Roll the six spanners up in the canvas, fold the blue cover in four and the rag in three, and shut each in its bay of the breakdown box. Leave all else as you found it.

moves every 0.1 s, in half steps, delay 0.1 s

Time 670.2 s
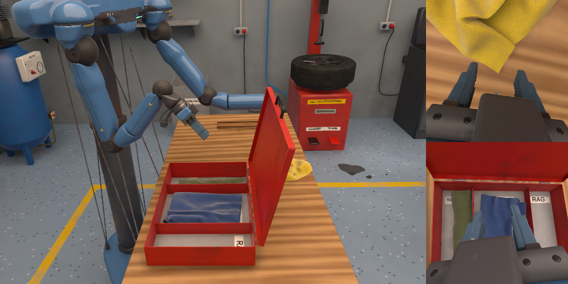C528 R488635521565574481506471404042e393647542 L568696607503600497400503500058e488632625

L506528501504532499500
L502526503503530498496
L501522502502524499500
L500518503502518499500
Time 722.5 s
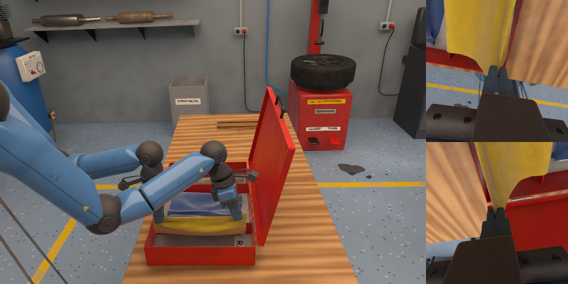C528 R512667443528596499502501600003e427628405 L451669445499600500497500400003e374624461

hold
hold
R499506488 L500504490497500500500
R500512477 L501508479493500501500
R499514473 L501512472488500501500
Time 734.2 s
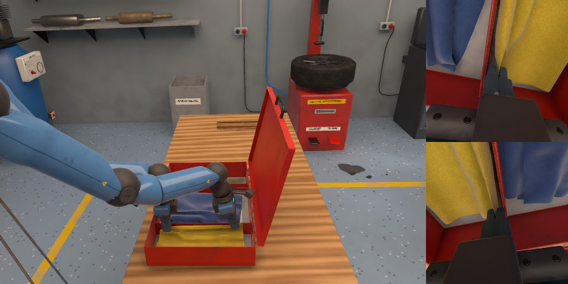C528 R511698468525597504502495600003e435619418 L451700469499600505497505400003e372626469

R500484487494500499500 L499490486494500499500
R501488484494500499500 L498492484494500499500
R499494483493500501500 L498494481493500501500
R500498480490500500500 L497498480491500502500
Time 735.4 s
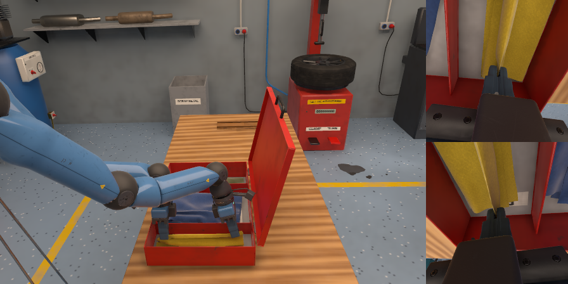C528 R510697455523596485502515599003e435619417 L450699457498599486497486401003e372626469

R502518483490500500500 L499516486490498500500
R500516487493500501500 L499514488492500499500
R498512491494500499500 L498510491493500501500
R499510493494500499500 L498508494496500501500
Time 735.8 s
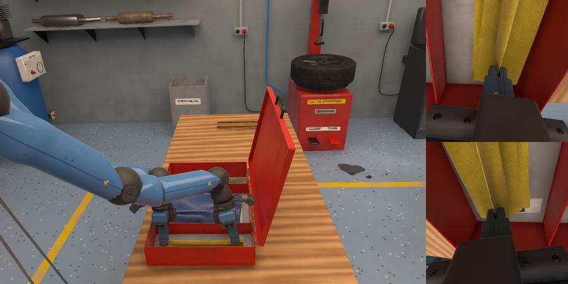C528 R510701451522595478502522598003e437617419 L450703453499598479498479402003e373625469

R501508494 L498504497497500500500
R499504496 L497502500497500500500
hold
hold
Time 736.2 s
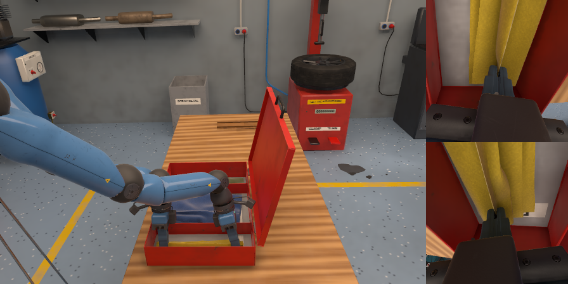C528 R510703450522594476502524597003e438616420 L449704453499597476498476403003e373625469

L499500498
R501498502 L499498498
R501486507502500499500 L500486503503500500500
R501472512506500498500 L499476508507500499500
R501464514510500497500 L499470511510500500500
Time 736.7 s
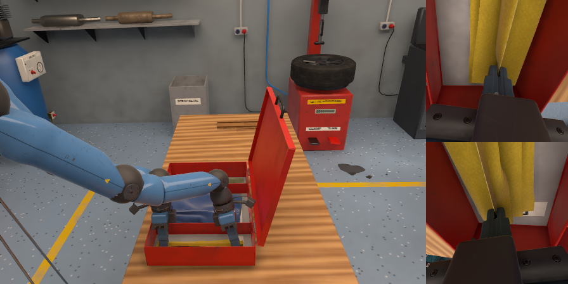C528 R510701451523595477502523597003e436618418 L450702453499597478498477403003e372626469

R502460519510500497500 L498468514511500501500
R503468523512500499500 L501474517513500500500
R504476528514500499500 L503482520514502499500
R503484530514500499500 L502488526516502501500
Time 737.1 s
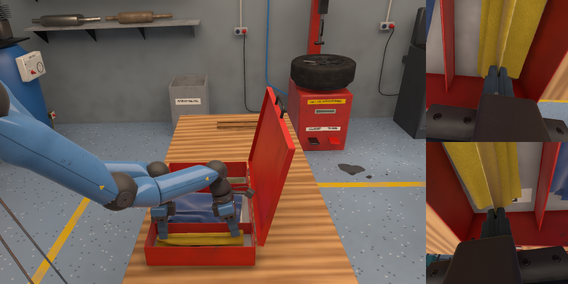C528 R510694455524596484502516599003e434620417 L450696456499599485498485401003e371626469

R503490533514500499500 L502490532516500501500
R502498532514500499500 L500494533514500499500
R501504527514500499500 L499500531513500500500
R501514524514500499500 L499510528513500500500
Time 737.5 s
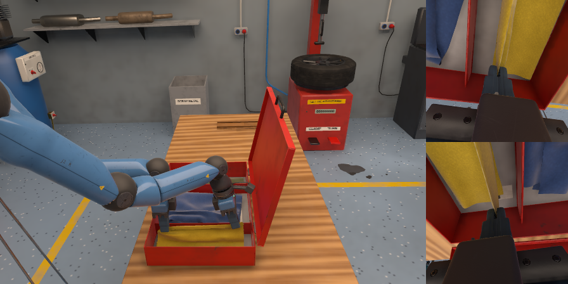C528 R511692462525597495502505600003e434620417 L450694463499600497497497400003e371626469

R502520522513500500500 L501516527513500500500
R502522519510500500500 L500520520510500500500
R501524514 L500522510
R502522509503498500500 L499520506504500499500
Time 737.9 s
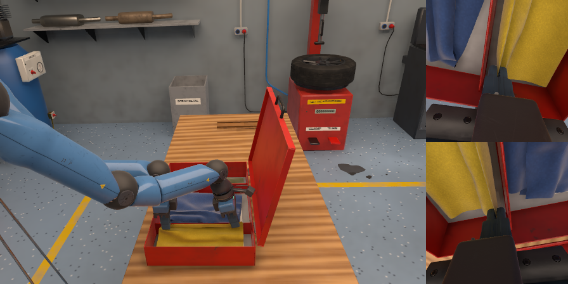C528 R511696467525597504503496600003e435619418 L450697469499600505497505400003e372626469

R499518506 L498518504
R498514501501500502500 L498514501
R498512501 L500510500
L500506500
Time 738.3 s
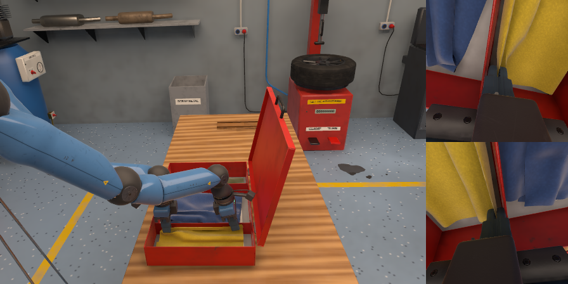C528 R511700468523597505502494600003e437617419 L450702469499600507497507400003e372625469

hold
hold
hold
R499500496 L501498494498500501500
R500498487497500500500 L500498487496500501500
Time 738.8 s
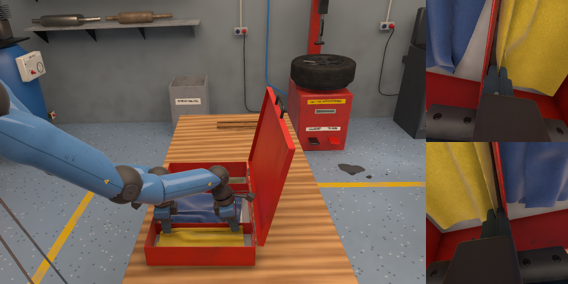C528 R511701468523597505502494600003e437617419 L450702469500600507497507400003e372625469

R501496482493500501500 L499498483493500501500
R500496480491500502500 L498496481492500499500
R498500478490500500500 L498496481492500499500
R498502478490500500500 L497500480491500502500
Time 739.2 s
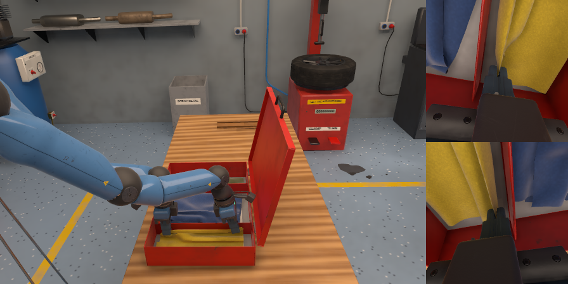C528 R511701465523597501502498600003e437618419 L450702466499600502498502400003e372626469

R498506478490500500500 L500504480491500502500
R498508478490500500500 L501506482490500500500
R500508480490500500500 L499506483490500500500
R498508481490500500500 L497506487490500500500
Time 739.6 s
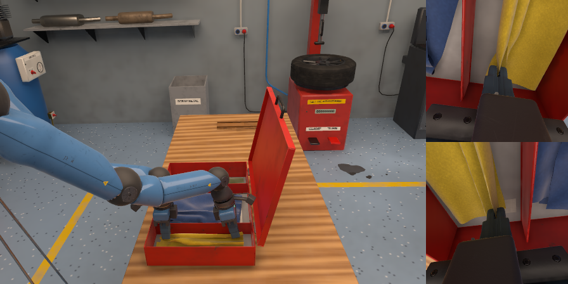C528 R510702460523597493502507600003e437617419 L450703461499600494497494400003e373625469

R497506487492500499500 L497506490490500500500
R498504491493500498500 L498506491493500501500
R499504493494500499500 L498504494494500499500
R499504493496500501500 L498502497496500501500
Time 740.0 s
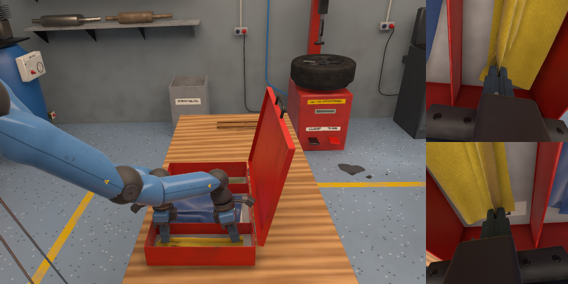C528 R510704457523596487502513599003e438616420 L450704459499599488497488401003e373625469

R499502496 L499502498
hold
hold
hold
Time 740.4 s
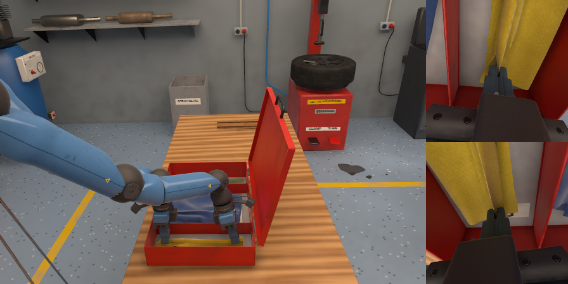C528 R510704456523596486502514599003e438616420 L450705459498599486497486401003e373625469

R501482504504500499500 L500484503504500499500
R503466510509500498500 L502468506509500498500
R501458514513500497500 L503462510513500500500
R499456518516500498500 L501462514516500501500
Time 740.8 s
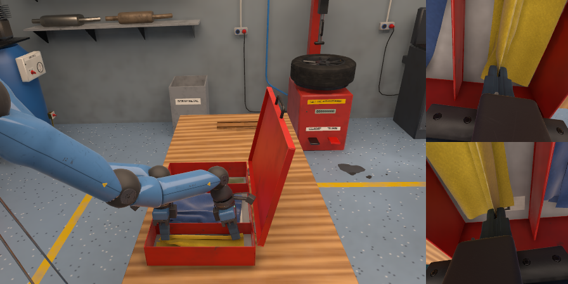C528 R510698458524597492502508600003e434620417 L450699460499600492497492400003e372626469

R500466523516500498500 L501470517517500499500
R500478526516500498500 L500482520517500499500
R501486527517500499500 L500488526517500499500
R501492527516500501500 L500492526516500501500
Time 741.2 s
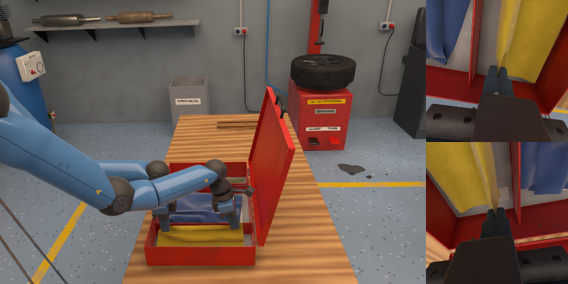C528 R510692463525597502502497600003e432622415 L450694464499600504497504400003e371626468

R500500523513500500500 L500500523513500500500
R502504519512500499500 L500504520512500499500
R501510514510500500500 L499510516510500500500
R500514510508500501500 L499516508507500499500
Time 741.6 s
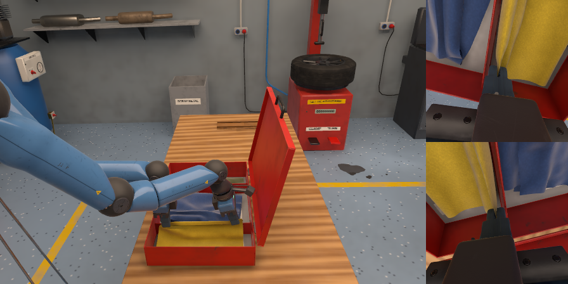C528 R511693468525596512502487599003e432622414 L451695469500599513497513401003e371626467

R502514506507500502500 L501514504507500499500
R500512503 L500512503
R500506500
R500502500
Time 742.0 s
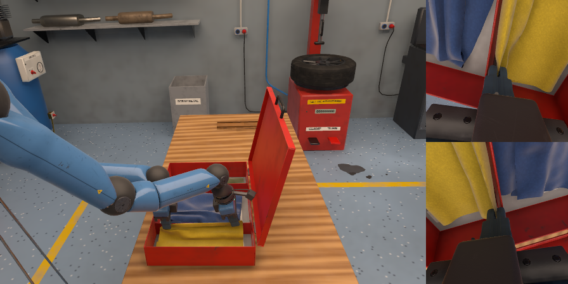C528 R511696469524596515503484599003e433622414 L451698470499599517497517401003e372626467

L498500501
hold
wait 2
R500490497 L502490499
R499478496 L500480497
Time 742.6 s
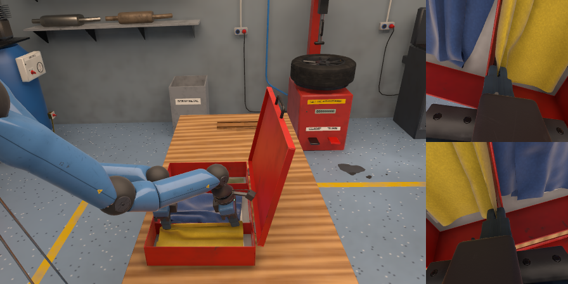C528 R511696469524596515503484599003e433622414 L451698470500599517497517401003e372626467

R499472496 L501470494
R499466498 L501466494
R500466500 L500468497
R501470502 L499472498
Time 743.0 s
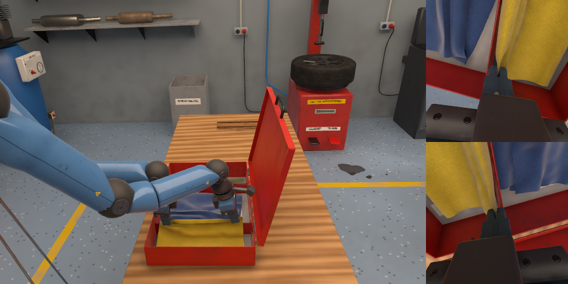C528 R511689468524596515503484599003e432623413 L451691469500599517497517401003e371626467

R501476502 L500478500
R501482502 L501484502
R501492502
hold
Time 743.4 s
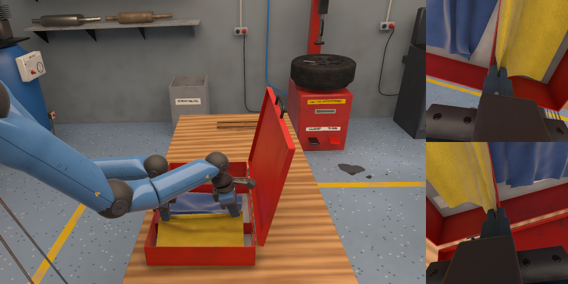C528 R511684469524596515503484599003e432623413 L451687469500599517497517401003e371626467

R500498500
hold
hold
R498486491498500501500 L498484491497500500500
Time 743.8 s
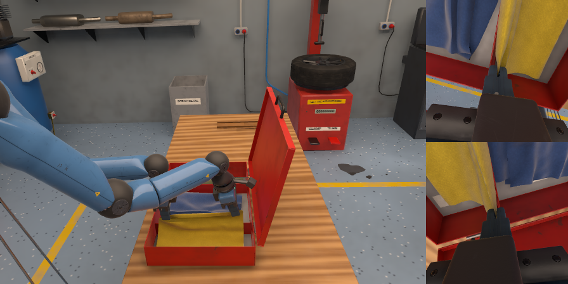C528 R511684469524596515503484599003e432623413 L451687469500599517497517401003e371626467

R496472482496500501500 L497470480494500499500
R496464472492500499500 L495464471493500501500
R497460464490498500500 L496462465490500500500
R498460458488500501500 L498462461488500501500
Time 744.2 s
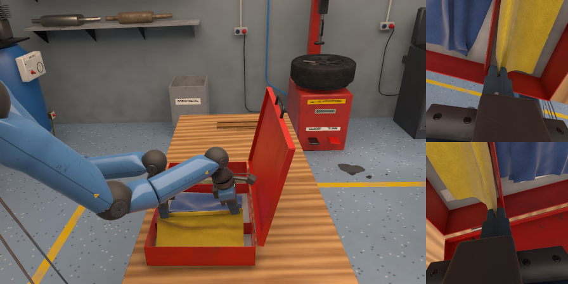C528 R511678464524596511502488599003e430624411 L451681465500599512497512401003e371626466

R497462454488500501500 L500462457488500501500
R499466450488500501500 L500462454488500501500
R500468444488500501500 L499466450488500501500
R498476446490500500500 L499474450
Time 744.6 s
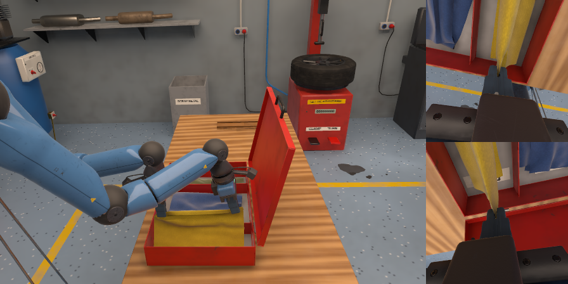C528 R510670455523597504502495600003e430625409 L450673456500600505497505400003e372625464

R498484451 L497482454496500501500
R496496460497500500500 L496494460
R498506468 L498504468
R500512477 L498510478
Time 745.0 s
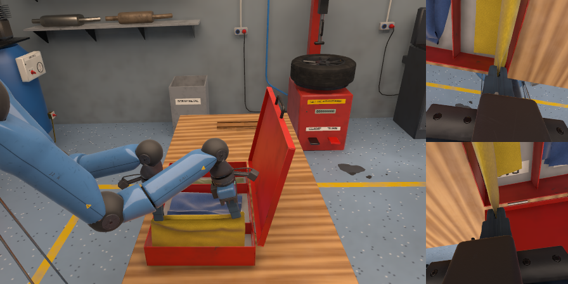C528 R510667444523597500502500600003e428627405 L450669446499600501497501400003e373624461

R501516484 L499512486497500500500
R500516490 L500514490
R501512494 L498512491
R500506497
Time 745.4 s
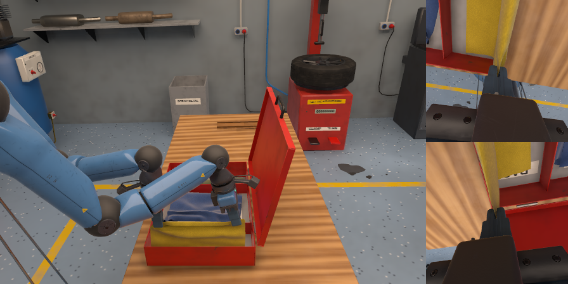C528 R510670440523597499502500600003e427628403 L450672442499600500497500400003e373624460

hold
hold
hold
hold
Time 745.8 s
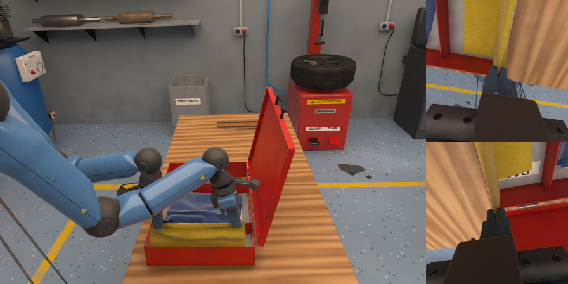C528 R510671440523597499502500600003e427628403 L450673441499600500497500400003e373624460

hold
hold
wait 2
R499502506 L499502506
R500504510 L501506512
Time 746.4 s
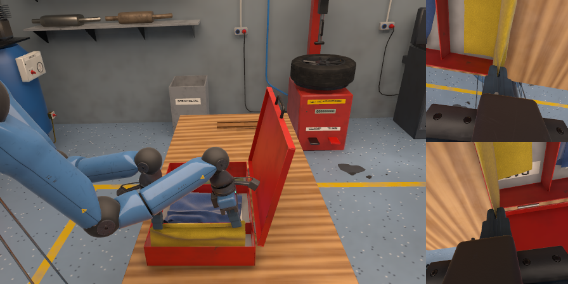C528 R510671440523597499502500600003e427628403 L450673441499600500497500400003e373624460

R502508516 L501510517502500499500
R503512523 L497512522503500500500
R502518526503500500500 L497516525503498500500
R500522526504500499500 L498520527503500500500
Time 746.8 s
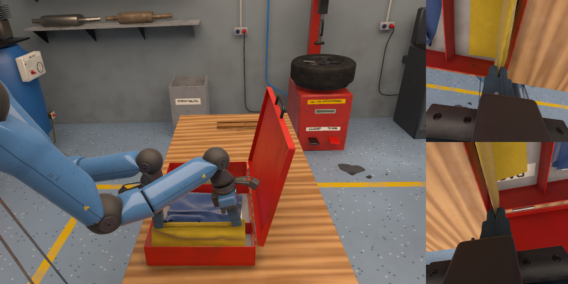C528 R510674444523597499502500600003e427628405 L450675446499600501498501400003e372625461

R499526528504500499500 L501526530504500499500
R500530533507500499500 L500532533507500499500
R499536538507500499500 L501534534507500499500
R500538543507500499500 L501534537507500499500
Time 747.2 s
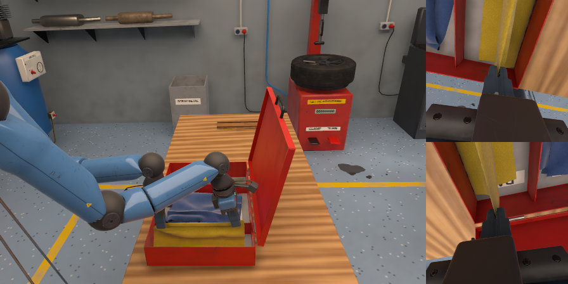C528 R510680451523597504502496600003e428627407 L450682453499600505497505400003e371626463

R502540542509500498500 L502536539507500499500
R501542540509500498500 L502538539510500500500
R501538537509500498500 L503538536510500500500
R500532533510500500500 L502534532509500498500
